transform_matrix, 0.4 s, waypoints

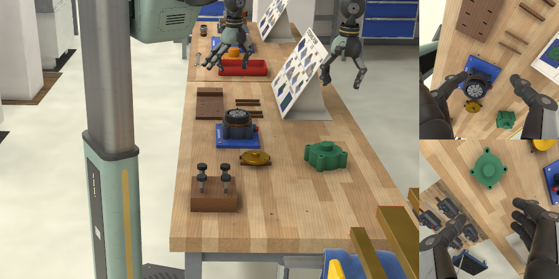R 551 -292 258, -4 0 -100, -56 83 3, 75, tips 0 -47 145, 23 45 146, 0 45 147, -23 45 147. L 414 123 217, 0 0 -100, 99 -15 0, 69, tips 0 44 145, 23 -102 129, 0 -42 147, -23 -102 129. Base. Camera -657 -1524 806, 47 78 -41, 86 -51 1
right matrix: -0.830 -0.556 -0.043 0.551 -0.557 0.831 0.005 -0.292 0.034 0.028 -0.999 0.258; gripper: 0.075; thumb: 0.000 -0.047 0.145; index: 0.023 0.045 0.146; middle: 0.000 0.045 0.147; ring: -0.023 0.045 0.147
left matrix: 0.147 0.989 0.002 0.414 0.989 -0.147 -0.004 0.123 -0.004 0.003 -1.000 0.217; gripper: 0.069; thumb: 0.000 0.044 0.145; index: 0.023 -0.102 0.129; middle: 0.000 -0.042 0.147; ring: -0.023 -0.102 0.129
base: 0.000 0.000 0.000

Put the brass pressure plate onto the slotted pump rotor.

right matrix: -0.830 -0.556 -0.043 0.550 -0.557 0.831 0.005 -0.292 0.033 0.028 -0.999 0.258; gripper: 0.080; thumb: 0.000 -0.052 0.147; index: 0.023 0.053 0.147; middle: 0.000 0.050 0.148; ring: -0.023 0.055 0.147
left matrix: 0.146 0.989 0.001 0.414 0.989 -0.146 -0.002 0.122 -0.002 0.002 -1.000 0.217; gripper: 0.070; middle: 0.000 -0.043 0.147; ring: -0.023 -0.102 0.128
